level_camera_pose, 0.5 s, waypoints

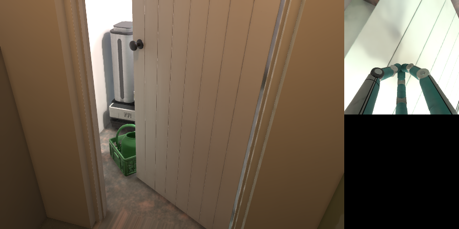R -53 1049 1514, -41 45 -80, 89 0 -46, 0, tips 0 -9 147, 6 3 147, -8 4 147. Camera 1435, 2 50 87, 100 -5 0
R487762628459545420589500454000t500500500i500500500m500500500

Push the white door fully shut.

R479762618459545420589500454041t500532477i462479462m537478464
